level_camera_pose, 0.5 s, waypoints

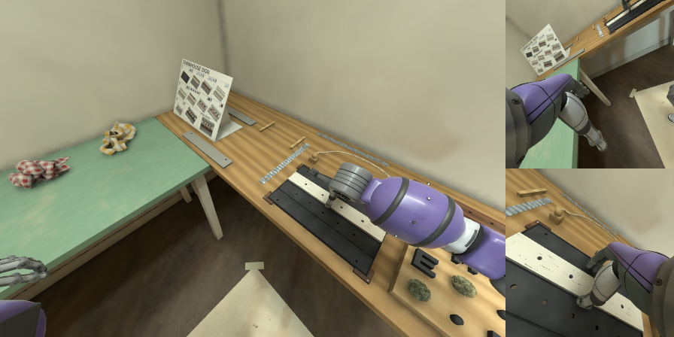R 280 492 324, -1 100 1, 71 0 70, 63, tips 15 7 124, 24 85 126, 7 85 126, -10 40 65. L -458 392 28, 0 100 0, -50 0 -86, 96, tips 15 12 123, 21 -106 124, 4 -106 125, -13 -107 122. Base. Head 0 47. Camera 500, 0 73 69, 100 0 0
R570623331499600501571500570063t500500500i500500500m500500500r500500500 L386598257500600500450500414096t500500500i500500500m500500500r500500500 B500500500 E500500

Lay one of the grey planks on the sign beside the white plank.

R570610331499600501571500570062i500501500m500501500
